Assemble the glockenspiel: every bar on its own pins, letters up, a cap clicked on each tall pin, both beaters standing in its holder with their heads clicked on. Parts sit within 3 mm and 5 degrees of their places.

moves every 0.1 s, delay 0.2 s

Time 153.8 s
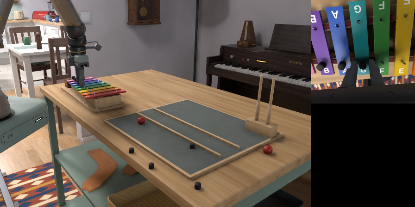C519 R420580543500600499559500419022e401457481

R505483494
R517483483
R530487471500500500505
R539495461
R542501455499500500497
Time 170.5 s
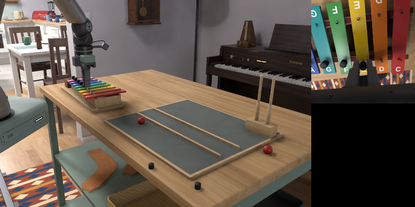C519 R431577526500600499557499418013e398454472

R500500500
hold
hold
hold
hold
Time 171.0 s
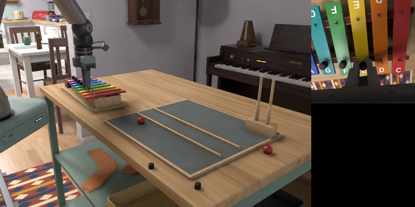C519 R431577526500600499557499418013e398454472

hold
R500498500
R500496500
R500497500
hold
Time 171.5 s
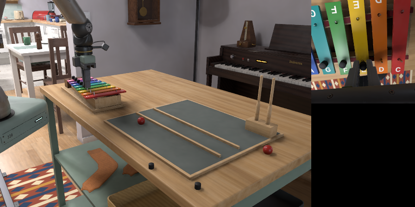C519 R431576526500600499557499418013e397453472

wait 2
R499499501
R499500502
R500503501
R500505500
R500505500
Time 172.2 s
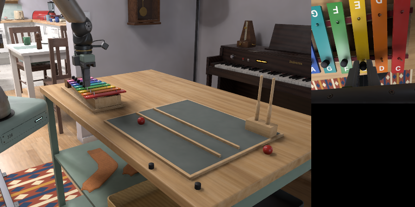C519 R431576526500600499557499418013e398453472

R500505500
R500506499
R499506499
R499505500
R499505500
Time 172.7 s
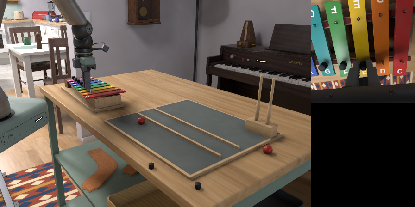C519 R431579526500600499557499418013e399454473

R500500500500500500500
hold
hold
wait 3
R499500500500500501514
R499500499500500501509
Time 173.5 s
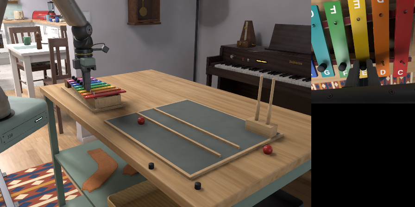C519 R431579526501600499557499418013e399454473

R500499500
R500493500
R500484500
R505477492
R513473481
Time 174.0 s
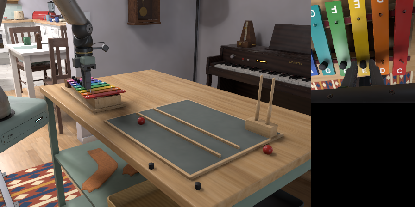C519 R431576526500600499557499418022e397453472

R520479466500500500505
R525491453
R528501446500500500497
R529505446
R531508446
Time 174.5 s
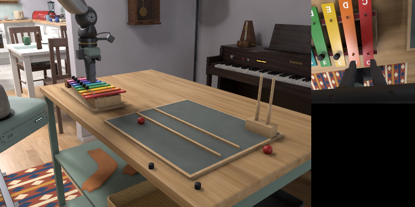C519 R443568506500600500557500418027e389450463

R532511446
R532511446
R530507445
R530507445
R530510446
